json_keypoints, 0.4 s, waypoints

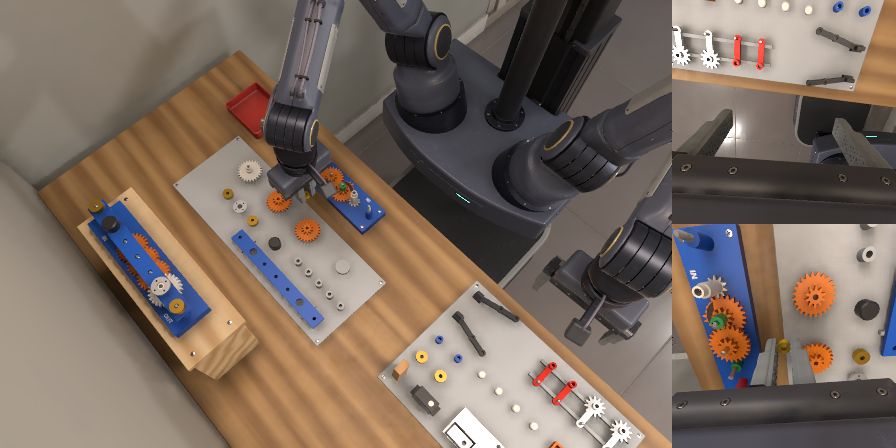R 457 -132 61, -1 0 -100, 100 -5 -1, 13. L 343 355 170, 0 0 -100, 0 -100 0, 110. Base. Camera 723 279 990, -26 -32 -91, -71 70 -4
{"right": {"points": [457.6, -132.0, 180.6, 440.4, -131.5, 60.7, 473.4, -133.1, 60.5]}, "left": {"points": [342.7, 354.7, 289.5, 342.5, 289.6, 169.6, 342.5, 419.6, 169.5]}, "base": [0.0, 0.0, 0.000]}

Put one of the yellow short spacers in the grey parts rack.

{"right": {"points": [475.4, -131.0, 146.6, 460.3, -130.1, 26.6, 490.3, -131.5, 26.6]}, "left": {"points": [342.3, 354.8, 289.6, 342.2, 289.7, 169.6, 342.2, 419.7, 169.5]}}
